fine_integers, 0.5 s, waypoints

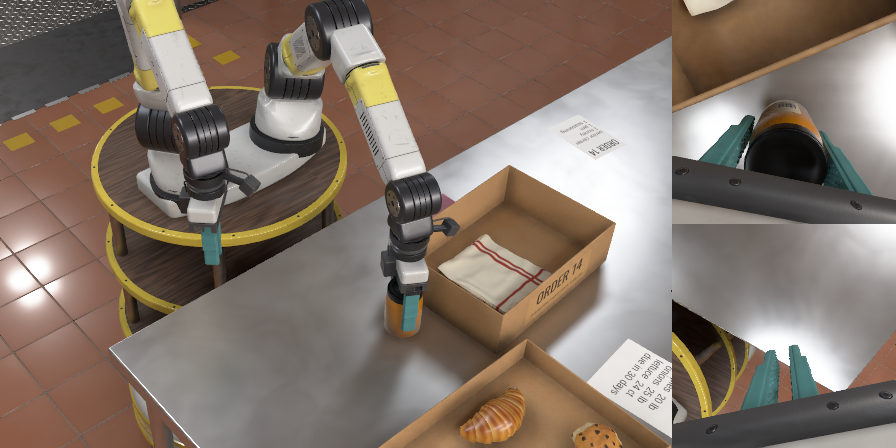R 420 -300 163, 0 1 -100, 71 -71 0, 14. L 654 -53 45, 0 0 -100, 86 -51 0, 70. Camera 1465 -942 1281, -57 50 -65, 65 76 1
41971,-30030,16265,-28991,-11986,-34,1439,65430,-5340,4465,-27323,-15501,17,7002

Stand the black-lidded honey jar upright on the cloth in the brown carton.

41996,-30033,16249,-28997,-11990,-31,1439,65403,-5326,6974,-27296,-15485,45,5620
